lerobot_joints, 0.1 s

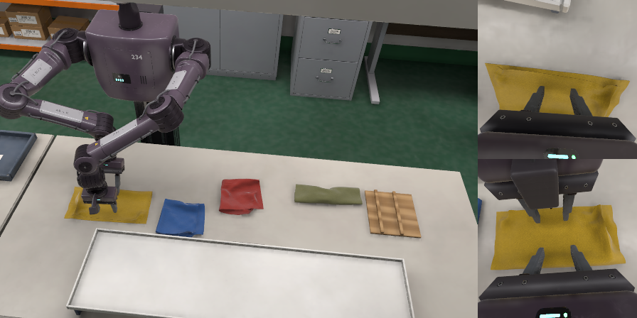R joints 85 22 -121 122 -66 -49 4, 377 -71 839, 48 3 -88, 7 -100 0, 52. L joints 88 -6 -117 65 -67 17 -12, 457 -58 832, -15 -1 -99, 7 -100 -1, 51. Torso joints 752. Base. Camera 1401 468 2130, -69 -4 -72, -9 100 3
{"right_j1.pos": 85.4, "right_j2.pos": 21.9, "right_j3.pos": -120.9, "right_j4.pos": 122.1, "right_j5.pos": -66.1, "right_j6.pos": -49.2, "right_j7.pos": 4.2, "right_grip.pos": 48, "left_j1.pos": 87.9, "left_j2.pos": -6.3, "left_j3.pos": -117.1, "left_j4.pos": 65.3, "left_j5.pos": -66.5, "left_j6.pos": 17.2, "left_j7.pos": -12.4, "left_grip.pos": 47, "t1.pos": 752.3, "forward.pos": 0.0, "left.pos": 0.0, "turn_left.pos": 0.0}

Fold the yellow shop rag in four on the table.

{"right_j1.pos": 83.8, "right_j2.pos": 20.9, "right_j3.pos": -122.3, "right_j4.pos": 120.3, "right_j5.pos": -63.7, "right_j6.pos": -50.8, "right_j7.pos": 2.9, "right_grip.pos": 48, "left_j1.pos": 86.5, "left_j2.pos": -6.9, "left_j3.pos": -117.8, "left_j4.pos": 63.8, "left_j5.pos": -65.5, "left_j6.pos": 17.0, "left_j7.pos": -12.9, "left_grip.pos": 47, "t1.pos": 751.2, "forward.pos": 0.0, "left.pos": 0.0, "turn_left.pos": 0.0}
